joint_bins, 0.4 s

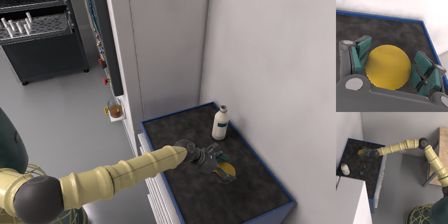R joints 120 45 40 78 62 35 74, 1034 -512 1045, 76 -24 -60, -31 -95 0, 87. Torso joints 630. Camera 621 -946 1888, 25 69 -68, 93 -36 -2

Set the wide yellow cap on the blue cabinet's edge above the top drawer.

139 135 130 170 101 139 151 175 128
